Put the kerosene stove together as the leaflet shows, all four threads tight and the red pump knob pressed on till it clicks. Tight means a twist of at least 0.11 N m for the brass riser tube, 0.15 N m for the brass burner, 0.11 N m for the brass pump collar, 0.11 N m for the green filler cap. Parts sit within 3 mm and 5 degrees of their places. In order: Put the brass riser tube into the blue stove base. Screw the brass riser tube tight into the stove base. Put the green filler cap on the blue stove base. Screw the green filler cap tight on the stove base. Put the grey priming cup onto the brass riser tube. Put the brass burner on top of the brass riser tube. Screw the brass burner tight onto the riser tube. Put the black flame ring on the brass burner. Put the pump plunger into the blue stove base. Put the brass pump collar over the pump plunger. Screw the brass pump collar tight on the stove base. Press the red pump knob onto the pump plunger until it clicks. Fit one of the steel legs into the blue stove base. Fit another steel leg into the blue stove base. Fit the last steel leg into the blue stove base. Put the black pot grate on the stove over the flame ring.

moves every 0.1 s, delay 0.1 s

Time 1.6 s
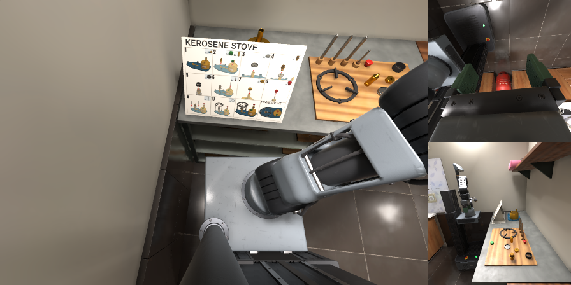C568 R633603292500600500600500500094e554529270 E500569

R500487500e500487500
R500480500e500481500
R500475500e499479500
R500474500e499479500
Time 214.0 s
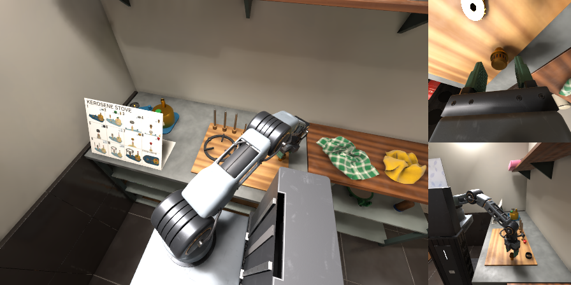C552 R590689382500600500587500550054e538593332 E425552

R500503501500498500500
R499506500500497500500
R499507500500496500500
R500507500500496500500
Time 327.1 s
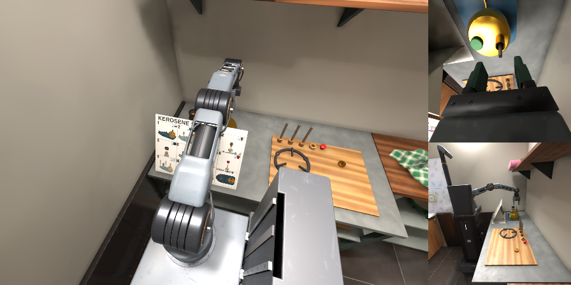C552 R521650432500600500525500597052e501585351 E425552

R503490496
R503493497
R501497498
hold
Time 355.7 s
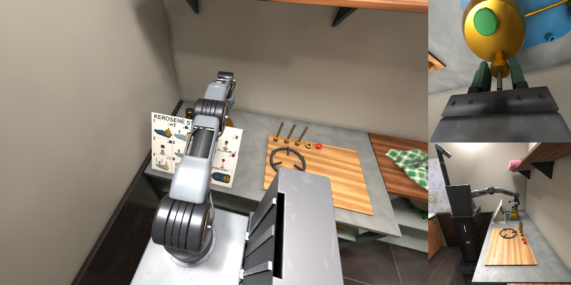C552 R514668436500600500409500541036e498598355 E425552

R500500500500500500496
R500500500500500500496
hold
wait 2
R500501499500508500500
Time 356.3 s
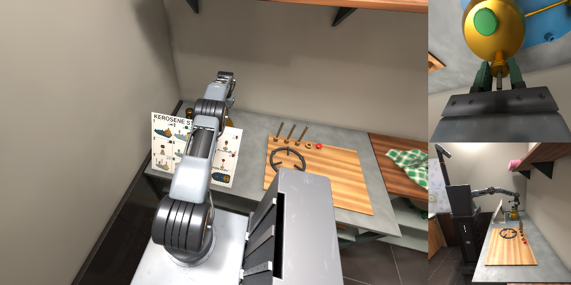C552 R514668436500600500409500541033e498598355 E425552

R500501499500518500500
R500501499500531500500
R500501499500542500500
R500501499500548500500
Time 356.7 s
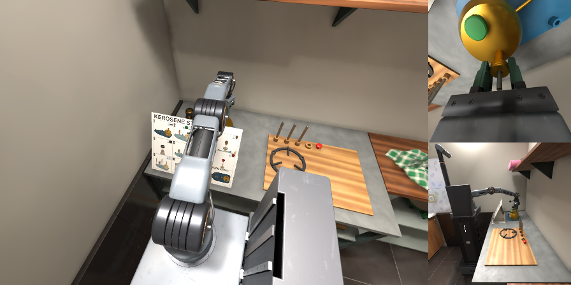C552 R514668436501600500435500576033e498597355 E425552

R500501499500549500500
R500501499500549500500
R500501499500549501500
R500501499500549500500
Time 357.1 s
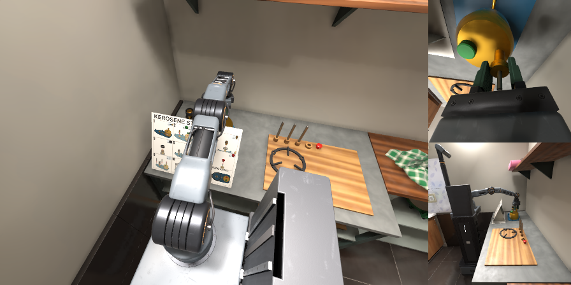C552 R514668436500600500504500600033e498598355 E425552

R501501499500549500500
R500500499500549500500
R500500499500549500500
R500500499500549500500
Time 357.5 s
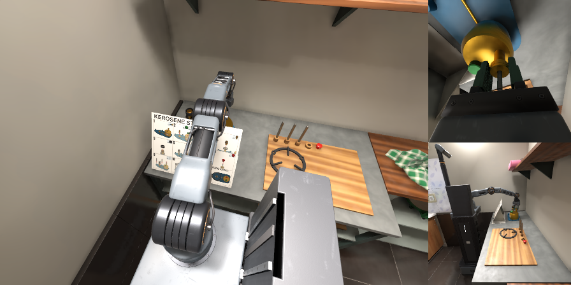C552 R514668436500600500570500572033e498598355 E425552

R500500499500549500500
R500500498500549500500
R500500498500549500500
R500500499500549500500
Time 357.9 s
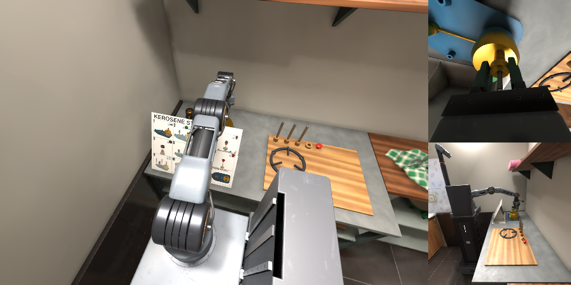C552 R515668436500600500600500506032e498597355 E425552

R500500500500549500506
R499500500500549500500
R499500500500549500500
R500500500500548500500
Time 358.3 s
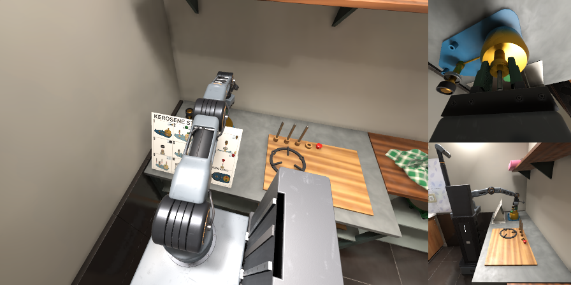C552 R514668436500600500577500436032e498598355 E425552

R500500499500548500500
R500500500501548500500
R500500500500549500500
R500500500500549500500
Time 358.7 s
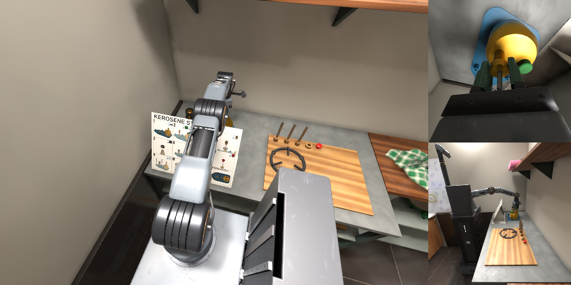C552 R514669436500600500514500401032e498598355 E425552

R500500500501549500500
R500500499501549500500
R500500499500549500500
R500499499500549500500
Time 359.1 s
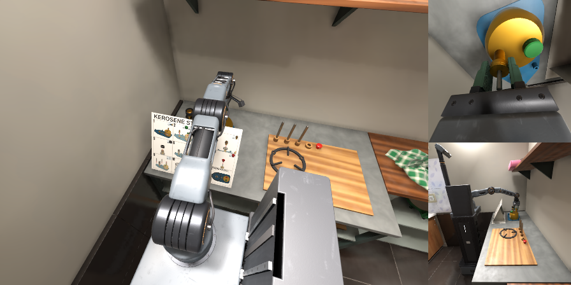C552 R514669436500600500444500417032e498598355 E425552

R500499499500549500500
R500499498500549500500
R500499498500546500500
R500500498500535500500
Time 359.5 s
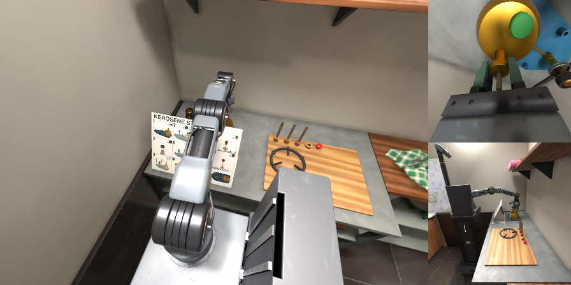C552 R514669435500600500403500476032e498598355 E425552

R500500498500523500500
R500500498500512500500
hold
hold
